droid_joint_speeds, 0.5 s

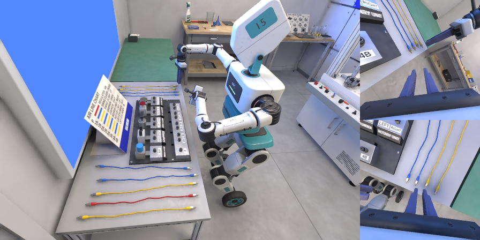R joints 119 85 -112 105 -82 91 6, 397 -443 86, 5 9 -99, 24 -97 -8, 16. L joints 74 7 -92 106 -123 32 88, 321 -267 77, 1 -87 -49, -34 -47 82, 26. Torso joints 270. Base. Camera 587 862 816, -13 -75 -65, -99 12 6

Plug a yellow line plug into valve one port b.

[-0.09, -0.10, -0.05, -0.07, -0.11, 0.00, 0.44, 0.88, -0.17, -0.18, 0.12, -0.13, -0.16, 0.15, 0.45, 0.80, -0.003, 0.000, 0.000, 0.000]
